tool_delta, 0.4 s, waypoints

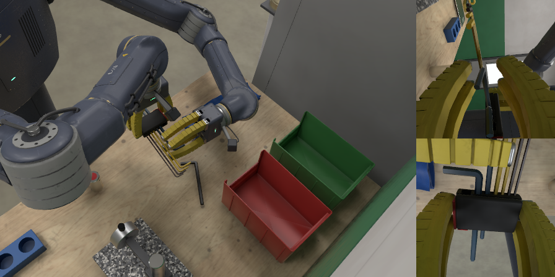R -97 857 574, 0 100 0, -79 0 -61, 72. L -49 856 500, -80 0 -60, 0 -100 0, 29. Camera 1929, 5 85 53, 100 -6 0

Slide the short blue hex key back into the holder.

R500500499500500500490 L520499499500501500506
